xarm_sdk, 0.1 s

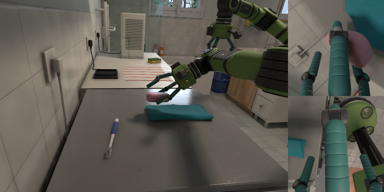R 453 38 179, 0 0 -100, 0 -100 0, 102. L 540 406 83, 63 52 -58, -45 -37 -82, 64. Camera 212 927 338, 54 -74 -40, -80 -60 5
right.set_servo_cartesian([452.7, 37.7, 178.5, -180.0, 0.1, 0.0])
right.set_gripper_position(849)
left.set_servo_cartesian([540.3, 406.4, 82.5, -125.4, 0.1, -50.3])
left.set_gripper_position(533)

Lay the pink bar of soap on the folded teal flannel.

right.set_servo_cartesian([452.6, 37.8, 178.6, -180.0, 0.0, 0.0])
right.set_gripper_position(850)
left.set_servo_cartesian([508.6, 392.3, 56.2, -125.9, 0.0, -49.5])
left.set_gripper_position(458)
